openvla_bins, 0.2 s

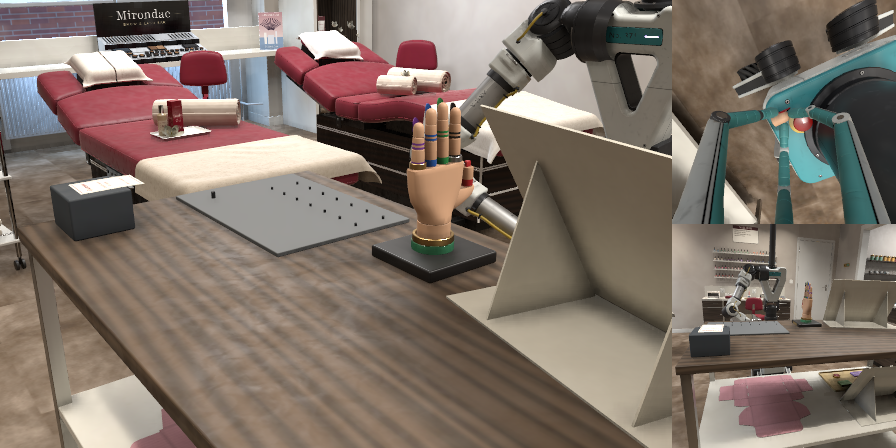R 530 317 1689, 7 93 36, 96 3 -26, 17, tips 0 -17 199, 12 7 198, -12 7 198. Base. Camera 1285, -2 -94 -33

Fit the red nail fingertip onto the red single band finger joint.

128 126 127 128 128 128 3 128 128 128 128 128 128 128 128 128 128 128 128
